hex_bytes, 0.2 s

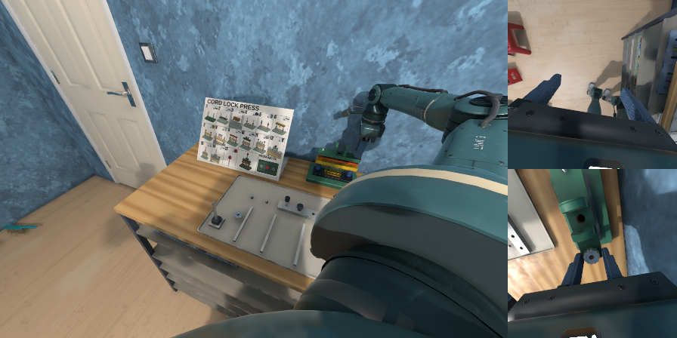R 395 380 590, 0 100 0, 41 0 91, 35. L -448 281 -38, -14 98 11, 62 0 79, 110. Base. Head -42 38. Camera 1358, 0 62 79, 100 0 0

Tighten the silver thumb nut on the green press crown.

8008008007FD7FE3CAAFA800800800800800800011800800800800800
